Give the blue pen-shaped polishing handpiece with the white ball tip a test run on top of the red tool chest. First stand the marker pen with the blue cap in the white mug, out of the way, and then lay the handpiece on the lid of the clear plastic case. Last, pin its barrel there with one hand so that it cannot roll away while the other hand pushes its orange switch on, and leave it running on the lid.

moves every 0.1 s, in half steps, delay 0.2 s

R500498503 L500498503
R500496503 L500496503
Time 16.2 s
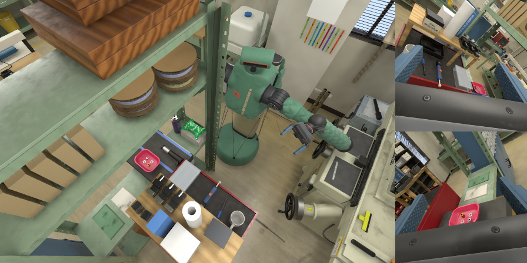C559 R365790482470507405414540531110e443881588 L604737372418507443446456572110e738820416

R500490503e500492497 L500490503e500488497
R500482503e500484497 L501482504e501480499
R500476503e500478497 L501474504e500472500
R501470501e500472497 L501468504e501466499
R501462501e500464497 L500460503e501458499
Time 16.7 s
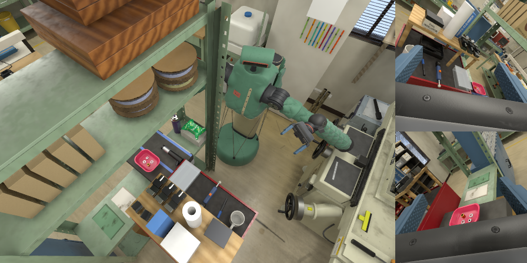C559 R365787482470507405414540531110e443878588 L604734372418507443446456572110e738817416

R500456503e499458496 L500456503e500454497
R500448503e496454496 L500448503e500448494
R500446503e494452497 L501446501e500444494
R500452503e496454499 L501450501e501448496
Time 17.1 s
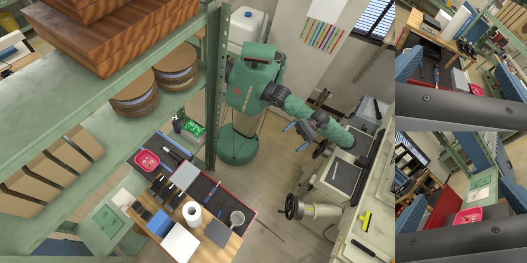C559 R365779482470507405414540531110e443869587 L604726372418507443446456572110e738808415

R500454503e499458499 L501454504e500452497
R501458504e500460497 L501458504e501456499
R501458504e500460497 L500456503e501454499
R500456503e499458496 L500454503e500452497
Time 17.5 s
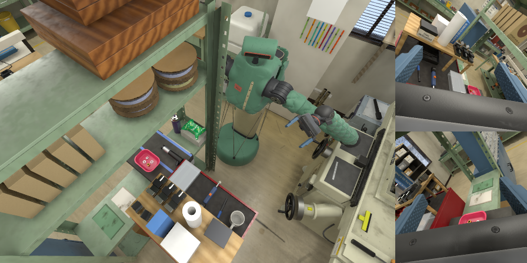C559 R365769482470507405414540531110e442860588 L604716372418507443446456572110e738798415

R500456503e499458496 L501456504e500454497
R501458501e500460497 L501458504e500456500
R501456501e500458497 L500456503e501454499
R500454503e499458496 L500454503e500452497
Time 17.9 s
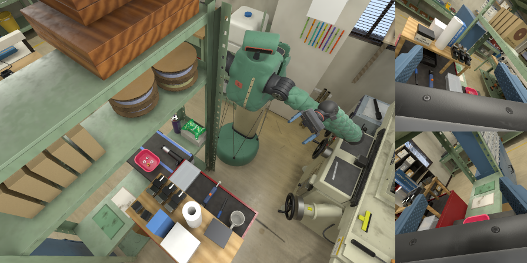C559 R365759482470507405414540531110e442850588 L604706372418507443446456572110e738789415

R500456503e499458496 L501454504e501452499
R500456503e497458497 L501454504e501452499
R501456504e497458497 L500456503e500452497
R501458504e500460497 L500458503e500456497
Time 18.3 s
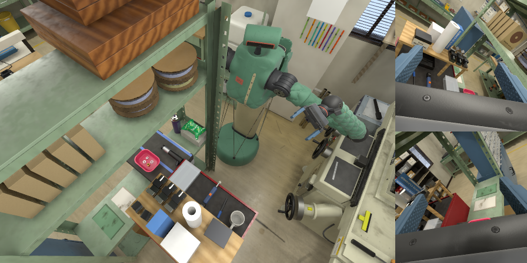C559 R365750482470508405414540531110e442841587 L604697372418507443446456572110e738779415

R500460503e501460496 L501458504e500458500
R500456503e499458496 L501456504e501452499
R500456503e499458496 L500456503e501452499
R500456503e499458496 L500456503e500452497
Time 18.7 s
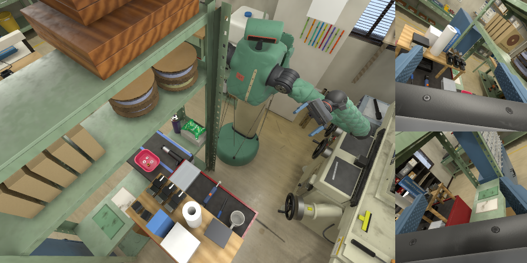C559 R365741482470508405414540531110e442832588 L604688372418507443446456572110e738770415

R500454503e497456497 L501452504e500452497
R501458504e500460497 L501458504e501454499
R501458504e500460497 L501458504e501454499
R500458503e499460496 L501456504e500454497
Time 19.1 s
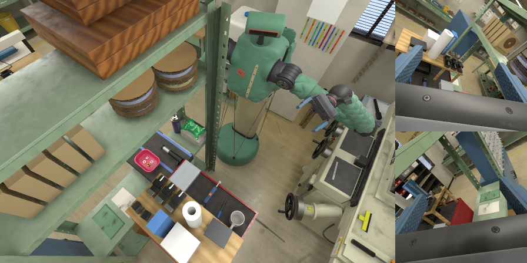C559 R365732482470508405414540531110e442823588 L604679372418507443446456572110e738761415

R500458503e499458496 L500456503e500452497
R500458503e499458496 L500456503e500454497
R500456503e499458496 L501456504e500454497
R501454504e499456496 L501454504e501452499
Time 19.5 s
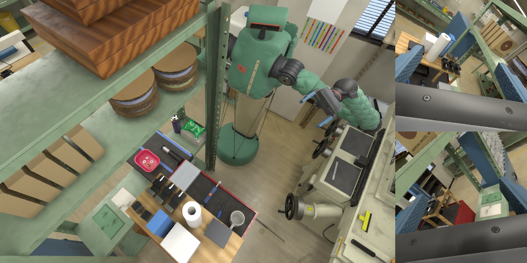C559 R365723482470508405414540531110e442814588 L604670372418507443446456572110e738752415

R501454504e499456496 L501452504e501450499
R501454504e499456496 L501454504e501450499
R500458503e499458496 L500458503e501454499
R500462503e501460496 L500460503e500456500
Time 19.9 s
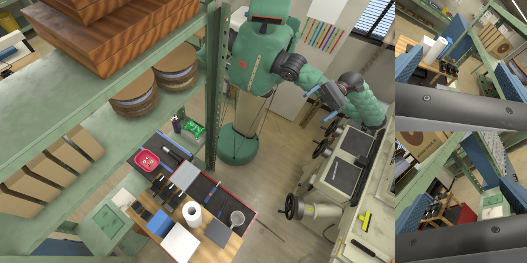C559 R365713482470507405414540531110e442805588 L604660372418507443446456572110e738743415

R500470503e506464497 L500468503e501462504
R500476503e503474497 L501476504e501472501
R501484504e499486496 L501484504e501480499
hold
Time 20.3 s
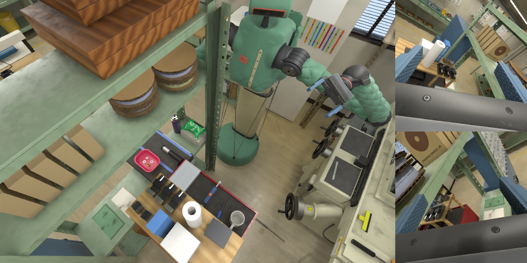C559 R365706482470508405414540531110e443797588 L604653372418507443446456572110e738736416

R500494503
hold
hold
hold
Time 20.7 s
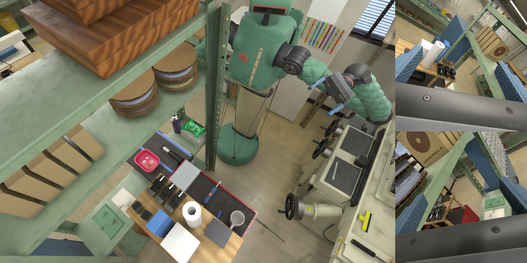C559 R365705482470508405414540531110e443797588 L604652372418507443446456572110e738735416

R510510513503500500460 L500510500500500500460
R519528521506500500460 L496530493503500500460
R533552535510498498460 L488556483504502499460
R546574548516496498460 L483576475506502497460
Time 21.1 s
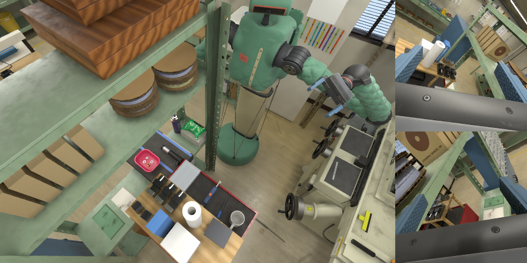C559 R367708484470510405414540532093e445798591 L603656371418508443446455572102e738738417

R552588556520496497460 L480592472507502498460
R553590557520496497460e564526563 L480598469507502498476e507526530
R553592557520496497462 L480598469508502497500
R553594557520496497500 L478598468508502497500
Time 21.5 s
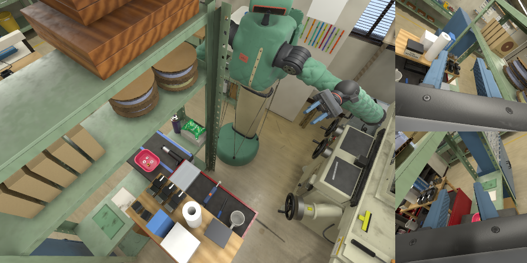C559 R378727494472523407414537534019e458804605 L599675364417512445447453570038e739746423

R553592557520496497500 L478598468508502497500
R553592557520496497500 L480598466508502497500
R553594557520496497500 L480600466508502497500
R553594557520498497500e577512556 L480598469508502497500
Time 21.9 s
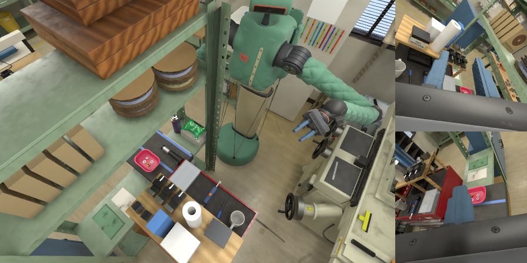C559 R390748507475537410413533538000e476808620 L594698356416517448447449568038e740750428

R553590557520498497500e578508551 L480596469508502497500
R556594560521496498500e581502554 L478600468508502497500
R554592559521496498500 L480598466508502497500
R553594560520496497500 L478600468508502497500
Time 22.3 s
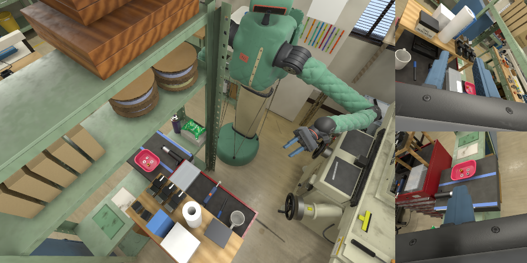C559 R402768519478550416413529541000e495810632 L589720348416521450448446566038e741751429

R553592560520496497500 L473598471510498496500
R553592560520496497500 L469594475511492491500
R546580553518498496500 L466580481513484487500e467514457
R539568546516498496500 L463566486514480486500e457528455
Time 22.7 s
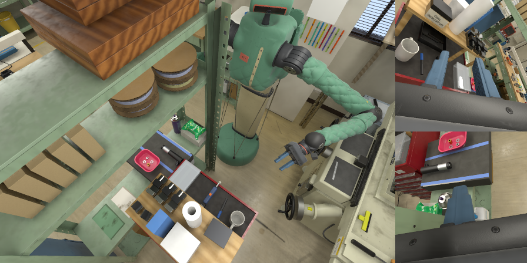C559 R414789531481562424413524542000e513808644 L583742341418528451445443561038e738750425

R533560541513498498500 L466558489513478484500e450542460
R534560539513498498500 L465558491514476483500e440552458
R539558538513496498500 L465556493514474483500e432560458
R539554535511496497500 L465554493514476483500e426560461
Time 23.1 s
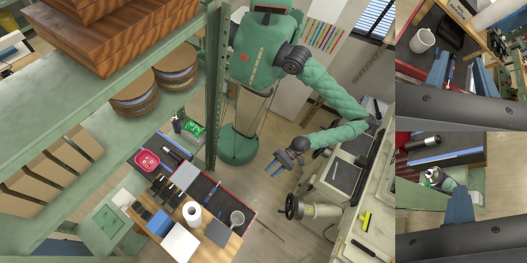C559 R422804540483571431413521543000e526805651 L575758338431543442429445544038e727759416

R551556522508496494500 L457564492511480480500e416562460
R567556506507494493500 L448572491511484477500e406564459
R582552485504490490500 L439576488505494474500e406556459
R596546465501488487500 L433578485501506473500e415542461
